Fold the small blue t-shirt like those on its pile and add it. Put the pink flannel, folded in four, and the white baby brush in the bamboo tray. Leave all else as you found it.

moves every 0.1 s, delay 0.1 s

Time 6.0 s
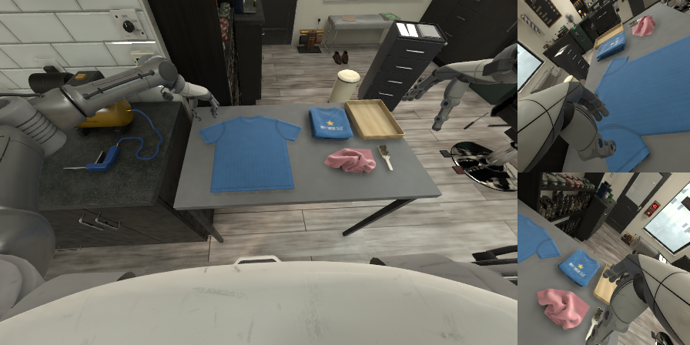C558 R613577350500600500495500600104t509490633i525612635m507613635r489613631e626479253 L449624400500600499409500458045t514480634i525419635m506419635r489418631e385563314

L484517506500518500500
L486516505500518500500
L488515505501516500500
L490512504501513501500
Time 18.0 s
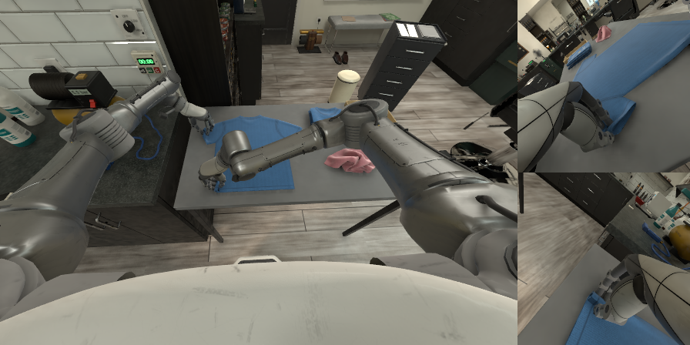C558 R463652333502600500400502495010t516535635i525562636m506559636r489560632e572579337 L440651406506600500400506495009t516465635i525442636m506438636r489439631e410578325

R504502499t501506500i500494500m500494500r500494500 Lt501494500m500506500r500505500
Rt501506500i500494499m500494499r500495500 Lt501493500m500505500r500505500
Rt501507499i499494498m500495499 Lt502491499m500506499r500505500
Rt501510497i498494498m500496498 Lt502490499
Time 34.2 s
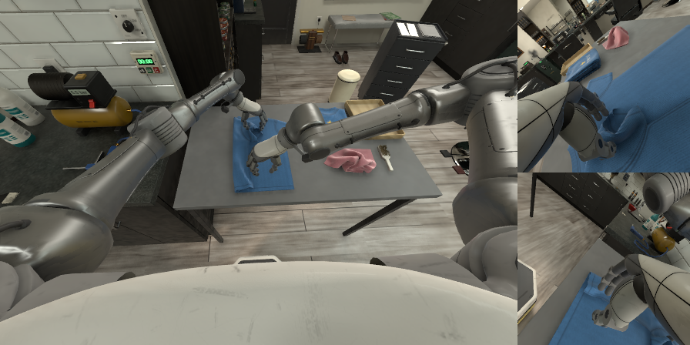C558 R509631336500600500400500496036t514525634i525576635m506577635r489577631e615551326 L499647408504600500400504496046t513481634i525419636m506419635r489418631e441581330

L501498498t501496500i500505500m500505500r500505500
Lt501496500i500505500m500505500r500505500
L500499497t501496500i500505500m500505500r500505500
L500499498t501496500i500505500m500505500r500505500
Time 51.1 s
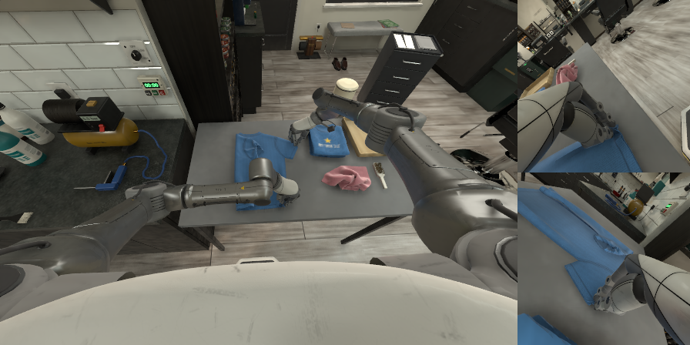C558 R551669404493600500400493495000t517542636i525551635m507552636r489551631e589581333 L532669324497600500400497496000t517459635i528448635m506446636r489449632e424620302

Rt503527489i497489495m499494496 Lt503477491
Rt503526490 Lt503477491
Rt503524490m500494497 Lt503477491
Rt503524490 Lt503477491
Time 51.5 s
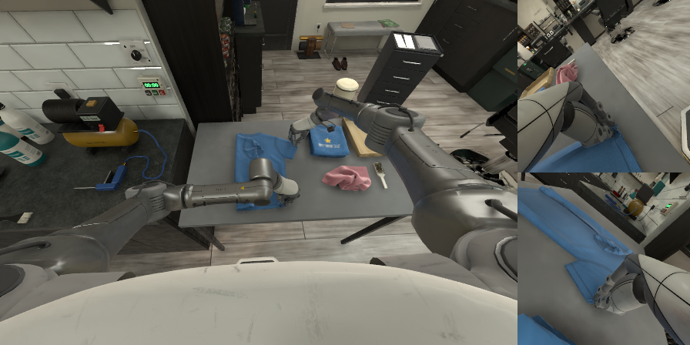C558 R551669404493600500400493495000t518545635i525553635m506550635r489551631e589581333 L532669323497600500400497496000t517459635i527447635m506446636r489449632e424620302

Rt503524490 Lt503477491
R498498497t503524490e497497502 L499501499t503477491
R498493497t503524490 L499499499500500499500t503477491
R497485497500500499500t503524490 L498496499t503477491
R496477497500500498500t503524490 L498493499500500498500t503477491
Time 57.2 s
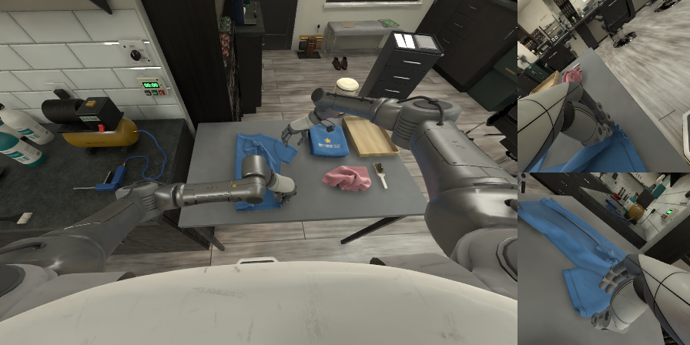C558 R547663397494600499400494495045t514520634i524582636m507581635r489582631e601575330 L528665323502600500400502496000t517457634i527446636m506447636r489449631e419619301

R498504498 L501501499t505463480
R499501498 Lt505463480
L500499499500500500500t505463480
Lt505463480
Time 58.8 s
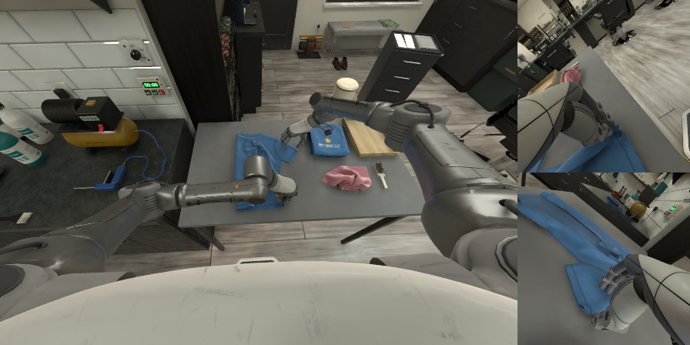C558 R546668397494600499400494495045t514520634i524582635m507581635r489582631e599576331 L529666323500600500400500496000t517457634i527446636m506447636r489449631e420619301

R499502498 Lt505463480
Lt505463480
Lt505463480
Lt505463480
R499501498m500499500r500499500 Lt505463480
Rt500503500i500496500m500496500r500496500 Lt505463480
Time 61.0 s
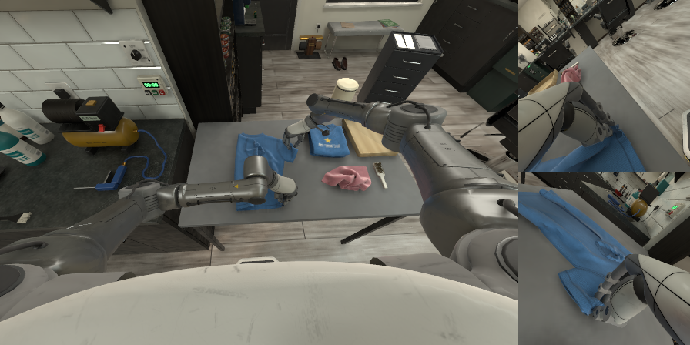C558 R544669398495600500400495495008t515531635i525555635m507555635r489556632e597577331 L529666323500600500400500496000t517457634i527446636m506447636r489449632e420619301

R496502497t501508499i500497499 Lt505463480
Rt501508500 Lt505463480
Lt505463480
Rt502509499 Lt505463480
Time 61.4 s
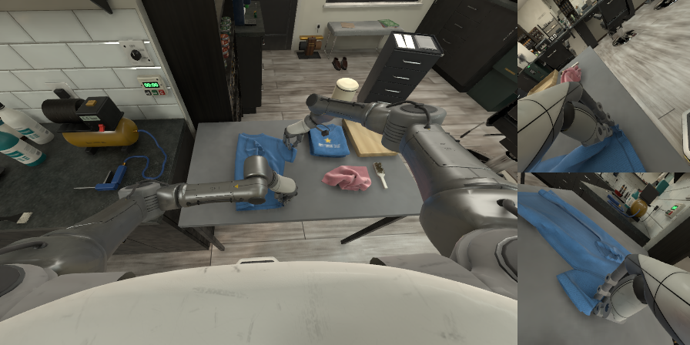C558 R544669398495600500400495495001t516535636i525552635m507552636r489552632e597577331 L529665323500600500400500496000t517457634i527446636m506447636r489449632e420619301

Rt502511499 Lt505463480
Rt502512499 Lt505463480
Rt502515496i499497499m499497498 Lt505463480
Rt504530489i497488496m499492496 Lt505463480
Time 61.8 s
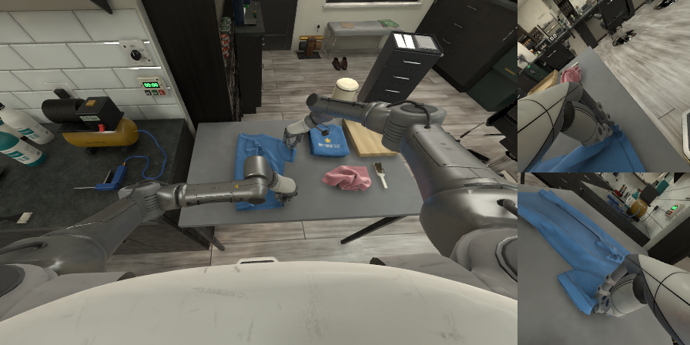C558 R544669398495600500400495495000t516537637i525553635m507553636r489552632e597577331 L529665323500600500400500496000t517457634i527446636m506447636r489449631e420619301

Rt506542480i494481491m498488493 Lt505463480
Rt506544478i493480490m499487493 Lt505463480
Rt506544477i493481490 Lt505463480
R497500498t506544478 Lt505463480
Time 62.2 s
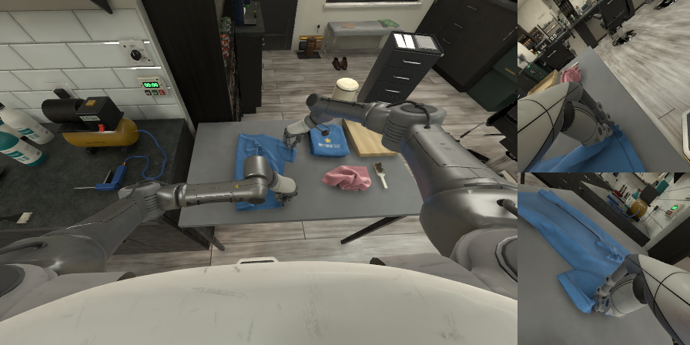C558 R544669398495600500400495495000t516539636i526551635m508553636r489552632e597577331 L529665323500600500400500496000t517457634i527446636m506447636r489449631e420619301

R497496500t506543478 Lt505463480
R497491502500500500500t506543478 L499498499t505463480
R498487504t506543478 Lt505463480
R497486505500500499500t506543478 Lt505463480
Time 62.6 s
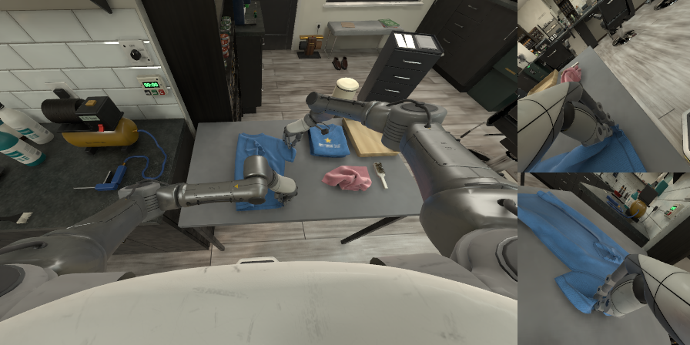C558 R543667398495600500400494495000t517540636i525552635m504551635r489551631e597576331 L529665323500600500400500496000t517457634i527446636m506447636r489449631e420619301

R496487506t506543478 L499498498t505463480
R494488507500500499500t506542478 L499498499t505463480
R494489507t506542478i494479489 Lt505463480
R494492505501500499500t506542478e487495506 L499499499t505463480
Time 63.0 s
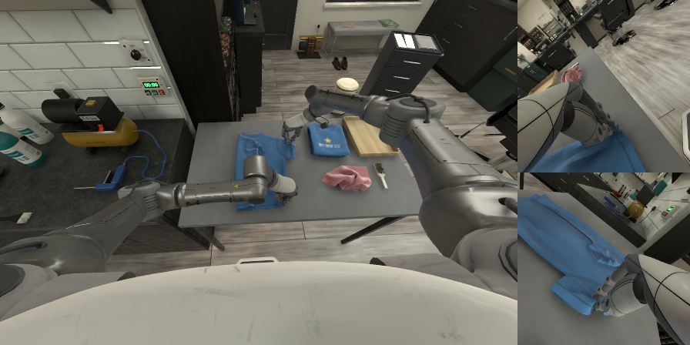C558 R542663401495600499400495495000t517540636i525552635m504551635r489551631e595574333 L529665323500600500400500496000t517457634i527446636m506447636r489449631e420619301

R496495502t506542478 L499498499t505463480
R497496500t506542478 Lt505463480
Rt506542478 Lt505463480
Rt506542478 Lt505463480
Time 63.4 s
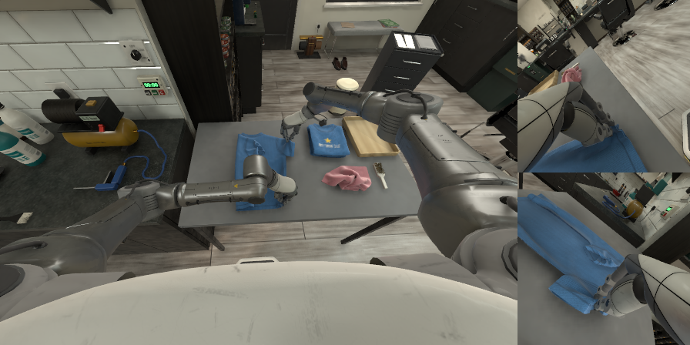C558 R540661403496600500400496495000t517540636i525553635m504551635r489551631e593572334 L529665323500600500400500496000t517457634i527446636m506447636r489449631e420619301

Rt506542478 Lt505463480
Rt506542478 Lt505463480
Rt506542478 Lt505463480
Rt506542478 Lt505463480
R500499498t506542478 Lt505463480
Rt506542478 Lt505463480
Rt506542478 Lt505463480
Rt506542478 Lt505463480
Rt506542478 Lt505463480
R497496498500500499500t506542478 Lt505463480
R493493498t506542478 L499497499500500499500t505463480
R488490498500500498500t506542478 L497495498500500497500t505463480
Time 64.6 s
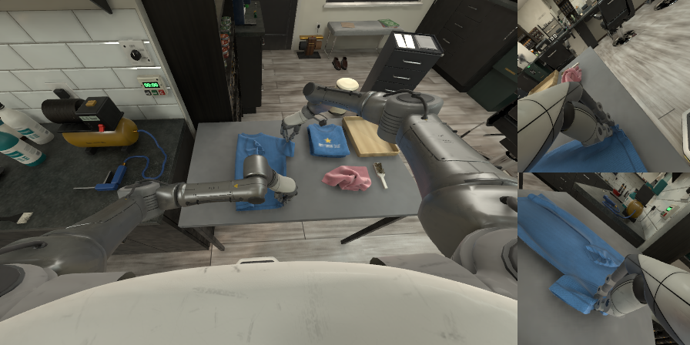C558 R540661403496600500400496495000t517540636i525553635m504551635r489551631e593572334 L529665323500600500400500496000t517457634i527446636m506447636r489449631e420619301

R484488497500500497500t506542478 L495495498500500496500t505463480
R480485497500500497500t506542478 L493494499500500496500t505463480
R477484498500500497500t506542478 L492493499500500496500t505463480
R475486497500500497500t506542478 L490492499500500496500t505463480
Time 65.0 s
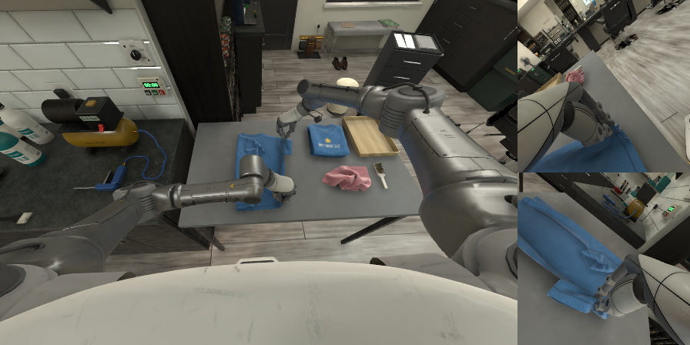C558 R534656403500600500400500495000t517540636i525553635m504551635r489551631e592568335 L528663323505600500400505496000t517457634i527446636m506447636r489449631e416619300

R475488497501500496500t506542478 L488493499501500496500t505463480
R474490497501500497500t506542478e481489507 L486494498501500495500t505463480
R473492497500500497500t506542478 L485496498500500496500t505463480
R472494498500500497500t506542478 L485497498500500496500t505463480
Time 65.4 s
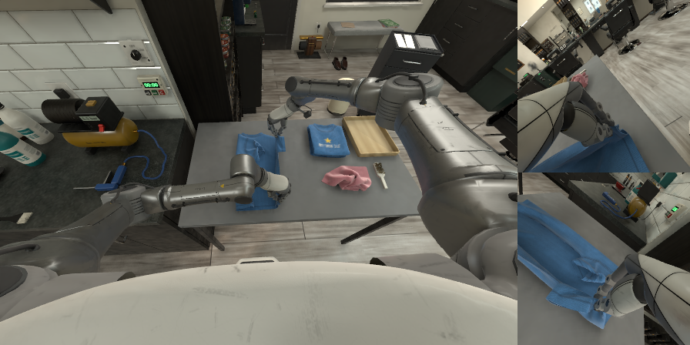C558 R524652402505600500400505495000t517541636i525553635m504551635r489551631e586563338 L523660323511599501401511495000t517457634i527446636m506447636r489449631e410618297

R472497497501500497500t506542478 L486499498500500496500t505463480
R473499497501500497500t506542478 L486500498500500495500t505463480
R473501497501500497500t506542478 L486502498500500495500t505463480
R473503497500500497500t506542478 L486504499500500496500t505463480
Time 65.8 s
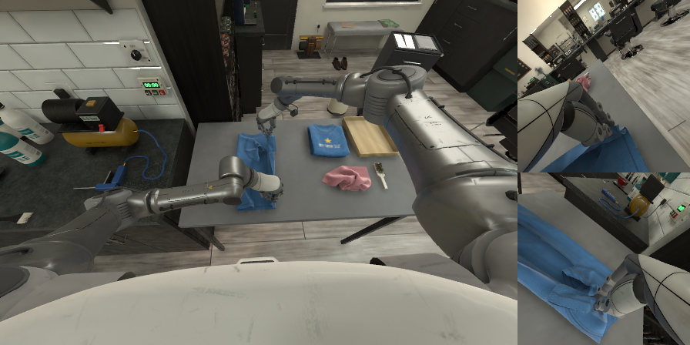C558 R513651402509600500401509495000t517541636i525553635m504551635r489551631e578561340 L518660322517598501402517496000t517457634i527446636m506447636r489449631e402618293

R474506497500500497500t506542478e467506503 L487505498500500496500t505463480
R476511497501500496500t506542478 L488507499500500495500t505463480
R477514498501500496500t506542478 L490508499500500495500t505463480
R481515498501500496500t506542478 L493509499500500496500t505463480
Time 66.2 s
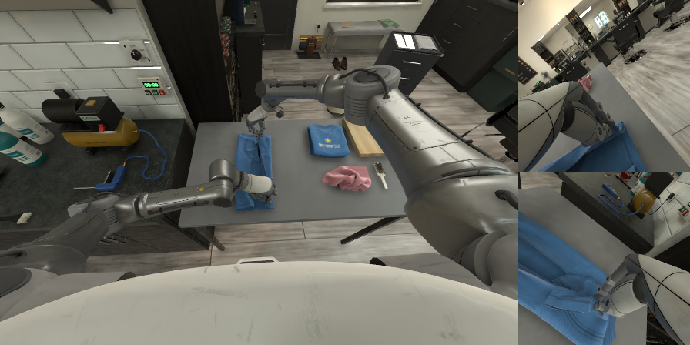C558 R502654401514599500401514495000t517541636i525553635m504551635r489551631e566563341 L513662322524597501403524496000t517457634i527446636m506447636r489449631e396616289

R486516497501500496500t506542478 L495509498500500496500t505463480
R493515497501500497500t506542478 L498507499500500497500t505463480
R497512498501500498500t506542478 L500505499500500498500t505463480
R499507498t506542478 Lt505463480
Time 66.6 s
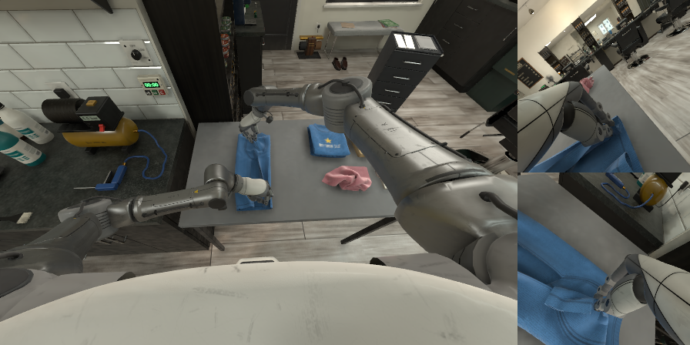C558 R496661401520598500402520495000t517541636i525553635m504551635r489551631e556568340 L511665322530595501405530496000t517457634i527446636m506447636r489449631e393616286

Rt506542478 L500501498501500499500t505463480
Rt506542478 Lt505463480
Rt506542478 L501500499500500500500t505463480
Rt506542478 L501499499t505463480
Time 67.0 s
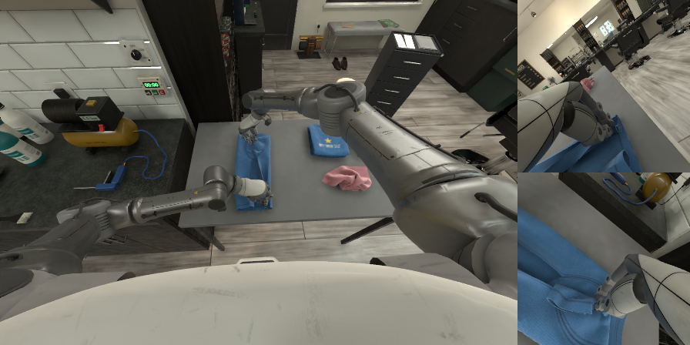C558 R496663401521598501402521495000t517541636i525553635m504551635r489551631e554570340 L510666322531595502405531496000t517457634i527446636m506447636r489449631e392617285

Rt506542478 Lt505463480
Rt506542478 Lt505463480
Rt506542478 L501500499t505463480
R502498498t506542478 L502500499t505463480
Rt506542478 Lt505463480
R502499499t506542478 L502499498t505463480
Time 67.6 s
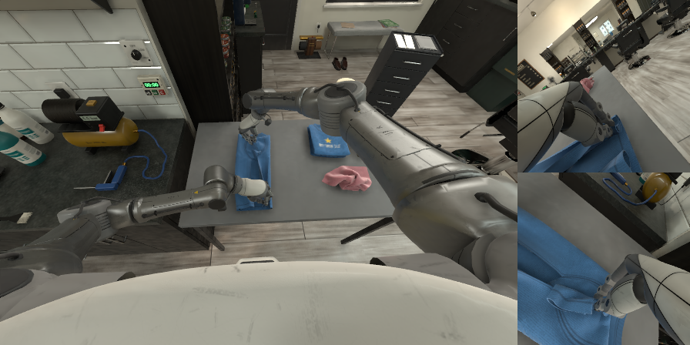C558 R496663401521598501402521495000t517541636i525553635m504551635r489551631e554570340 L511666322531595501405531496000t517457634i527446636m506447636r489449631e393617285

Rt506542478 Lt505463480
Rt506542478 Lt505463480
Rt506542478 Lt505463480
R501498498501503499500t506542478 Lt505463480
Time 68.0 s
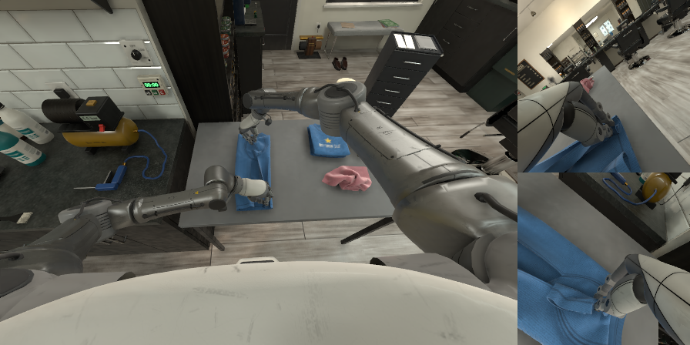C558 R496663401521598501402521495000t517541636i525553635m504551635r489551631e554570340 L511666322531595501405531496000t517457634i527446636m506447636r489449631e393617285

R500498498501506498500t506542478 Lt505463480
R499497498503510498500t506542478e501489503 Lt505463480
R498497497504513498500t506542478 Lt505463480
R498497497505516497500t506542478 Lt505463480
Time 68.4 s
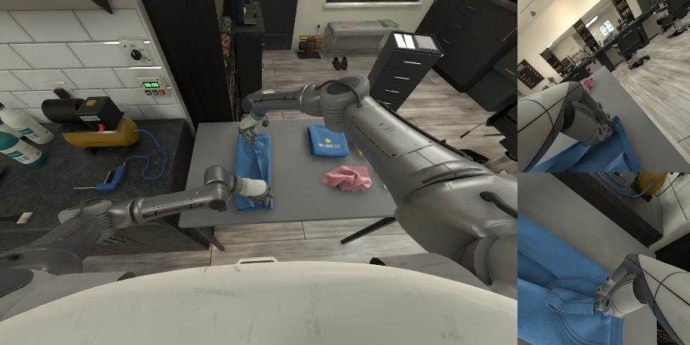C558 R496663401523597501403523507000t517541636i525553635m504551635r489551631e555567340 L511666322531595501405531496000t517457634i527446636m506447636r489449631e393617285

R497498497505518497500t506542478 Lt505463480
R497498498505518497500t506542478e486475501 Lt505463480
R497498498506518497500t506542478 Lt505463480
R497498498506519497500t506542478e481480499 Lt505463480
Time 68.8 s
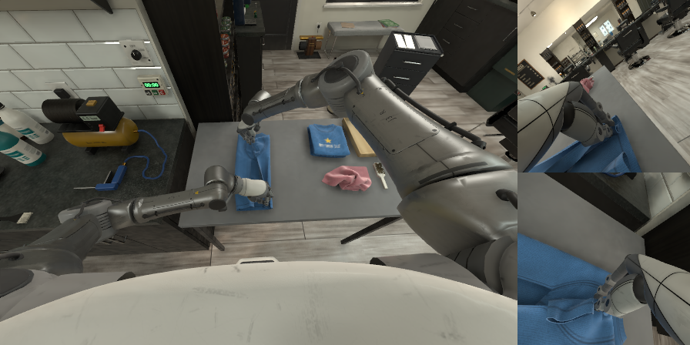C558 R494662401528596501409526532000t517541636i525553635m504551635r489551631e554556342 L511666322531595501405531496000t517457634i527446636m506447636r489449631e393617285

R498498498506519498500t506542478e490490499 Lt505463480
R498500497506518499500t506542478e498501500 Lt505463480
R499501497506519499500t506542478e509512500 Lt505463480
R499501498507519499500t506542478 Lt505463480
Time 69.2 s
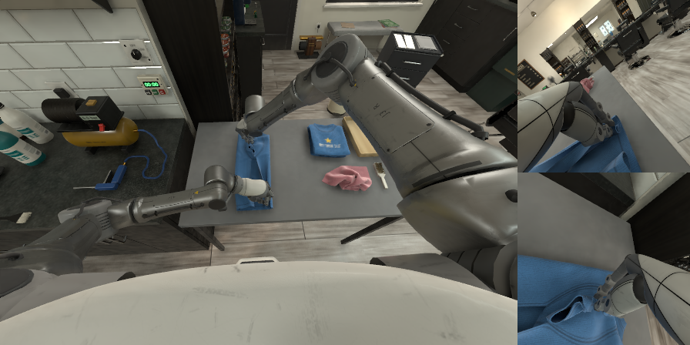C558 R493662401532595501422526557000t517541635i525553635m504551635r489551631e549549342 L511666322531595501405531496000t517457634i527446636m506447636r489449631e393617285

R499501499507519500500t506542478 Lt505463480
R498501498507517500500t506542478 Lt505463480
R499501498506515500500t506542478 Lt505463480
R499500499505512499500t506542478 Lt505463480
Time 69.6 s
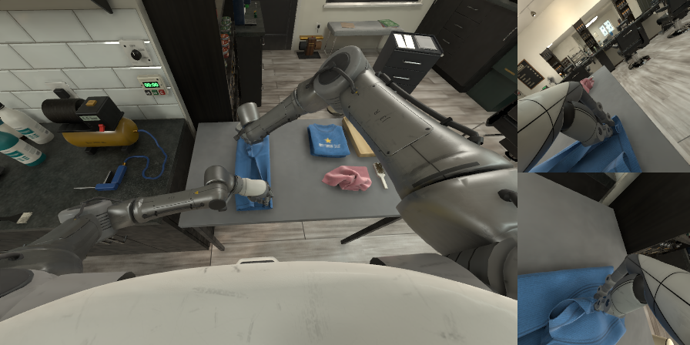C558 R493663400533594502440520577000t517541635i525553635m504551635r489551631e551554342 L511666322531595501405531496000t517457634i527446636m506447636r489449631e393617285

R500500499503509499500t506542478 Lt505463480
R501500498502505500500t506542478i494478489 Lt505463480
Rt506542478 Lt505463480
Rt506542479 Lt505463480
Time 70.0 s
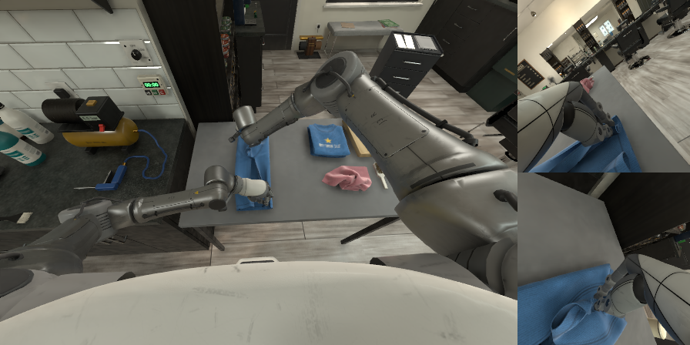C558 R492663400534594502449517584000t517541635i525553635m504551635r489551631e550557341 L511666322531595501405531496000t517457634i527446636m506447636r489449631e393617285

Rt506542478 Lt505463480
Rt506542478 Lt505463480
Rt506541478 Lt505463480
R501499500t506541478 Lt505463480
Rt506541478 Lt505463480
R501500499t506541479 Lt505463480
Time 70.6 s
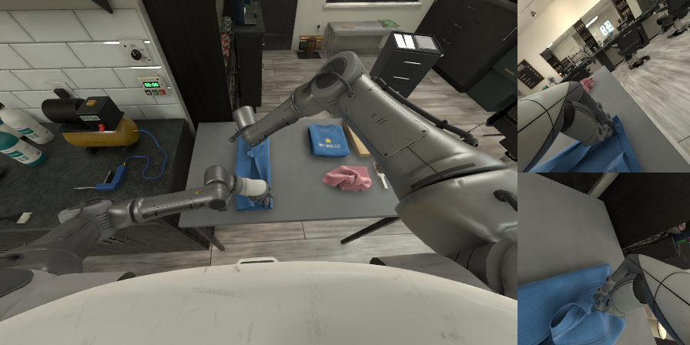C558 R492663400534594502449517584000t517541635i525553635m504551635r489551631e550557341 L511666322531595501405531496000t517457634i527446636m506447636r489449631e393617285

Rt506541479 Lt505463480
Rt506541479 Lt505463480
Rt506541479 Lt505463480
Rt506541479i494479489 Lt505463481m499513493r500499500
R500499499500500501500t503529487i496488495m502497497r500505500 L500499499500500502500t503475488i495513494m500505495r500494501
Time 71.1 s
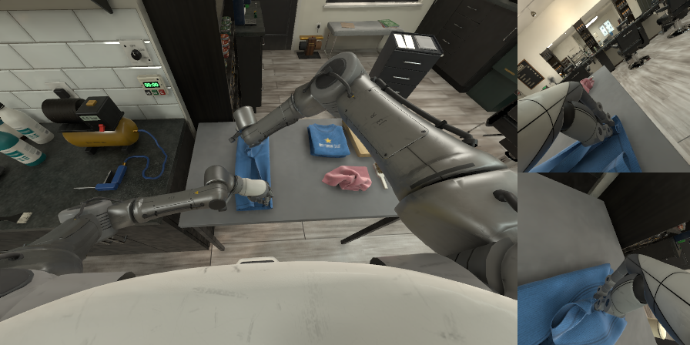C558 R492663400534594502449517584000t517541635i525553635m504551635r489551631e550557341 L511666322531595501405531496000t517457634i527446636m506447636r489449631e393617285

R499498499500500503500t500504496i499507500m502511500r500516501 L498499499500500504500t499498497i499493500m500488500r500486501
R499498499500500504500t498487499i501517501m501518501r500521500 L498499499500500505500t497515500i499482500m499485499r500482500
R500499499500500504500t497483499i500520499m502518500r500514500 L498499499500500505500t497519501i499481500m499482500r500483499
R499499499499500504500t497482501i500517499m502516500r500510499 L498498499500500505500t497518501i499484499m499487499r500489499
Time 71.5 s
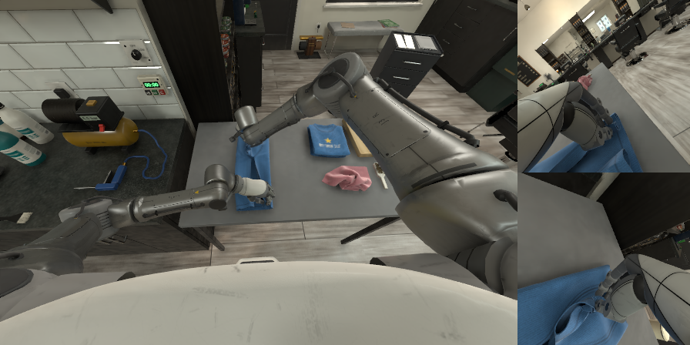C558 R492663401530595502448515584012t516537634i525565636m505565636r489568632e552557341 L510666322526597501404526495013t516463633i526434636m507434635r489433632e393617286

R499499499499500505500t499493500i500507499m501508499r500505500 L497498499500500505500t499507500i499494499m499493500r500494500
R500499499500500505500t500499500i500501500m500503500 L498499499500500505500t500501500m500498500
R500499499500500504500 L498499499500500505500i500501500r500499500
R499499499500500504500i500499500 L498499499500500505500
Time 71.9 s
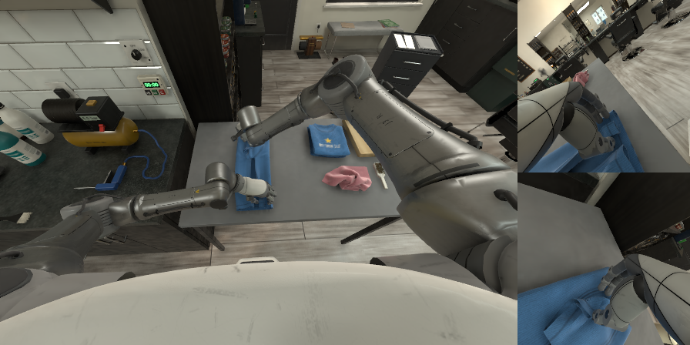C558 R491663401524597501447512584034t514526634i525576635m507575635r489575631e555558342 L508666322519598501402519495034t514475634i525424635m506425635r489425632e394616287

R499499499500500504500 L497499499500500505500t500499500
R499499499500500504500 L497499499499500505500
R499499499500500504500 L498498499500500504500
R496499498500500504500e499504500 L497498499500500503500
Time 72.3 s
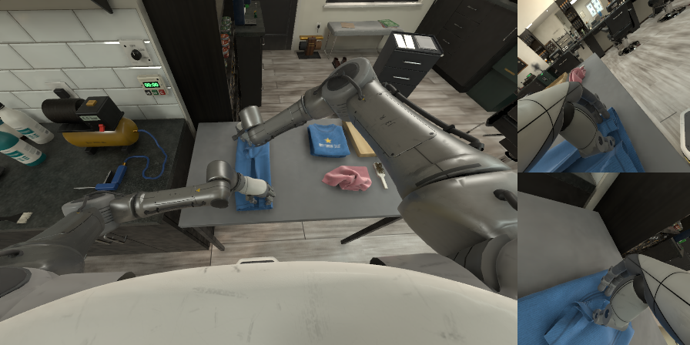C558 R490663401519598501447510584033t515526634i525575635m507575635r489575631e557560342 L506666322512599500401512495032t515474634i525425635m506425635r489424631e395615289

R493500497500500504500e497503499 L497499498500500503500
R490499497500500504500e496506499 L496498498
R491500497500500504500 L496498499500500502500
R491500497500500504500 L496498499500500502500
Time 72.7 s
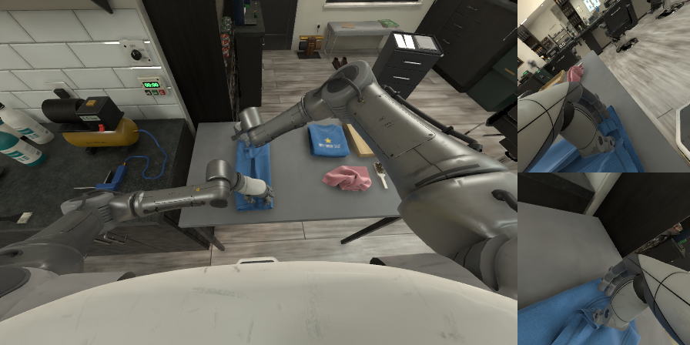C558 R486664400514599500446507584033t515526634i525575635m507575635r489575631e557561341 L504666322509600501401509495032t515474634i525425635m506425635r489424631e394614290

R491500497500500504500 L497499499500500502500
R491500497500500504500 L496499499500500502500
R491499496500500504500 L496498499500500502500
R493493497500500504500 L498495499500500502500
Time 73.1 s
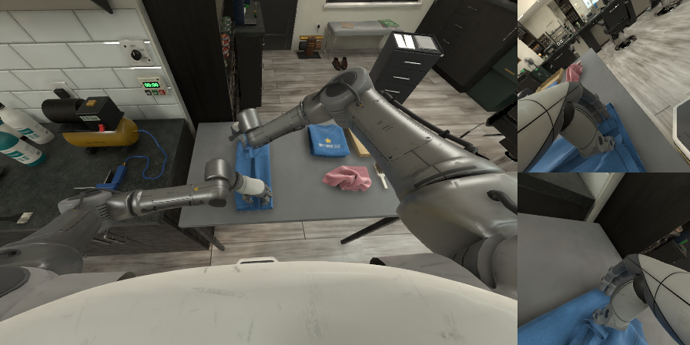C558 R482664399508600500446504584033t515526634i525575635m507575635r489575631e557564341 L502665322506600500400506495032t515474634i525425635m506425635r489424631e393613290

R495487497500500504500 L499492499500499502500
R497480497500500505500 L499488499500498503500
R499477495500500505500e511487502 L498485499500498503500
R505475492500499503500 L497485499499497503500
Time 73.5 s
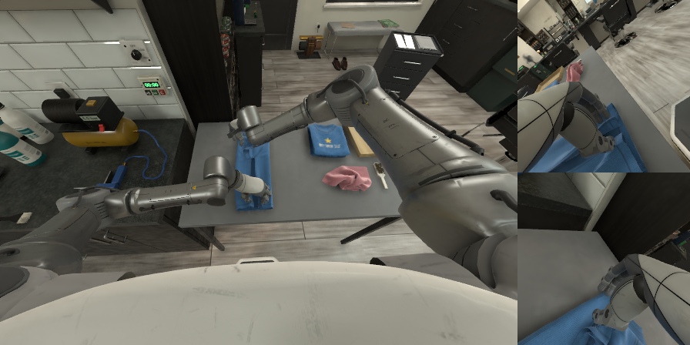C558 R479658398502600500446501584033t515526634i525575635m507575635r489575631e560563341 L501662322503600500400503493032t515474634i525425635m506425635r489424631e393612292

R511476489500498501500 L496487498499495502500
R519477486499497501500 L496488498500494501500
R525479483499497500500 L496489498500494501500
R531481480 L496490499500493501500
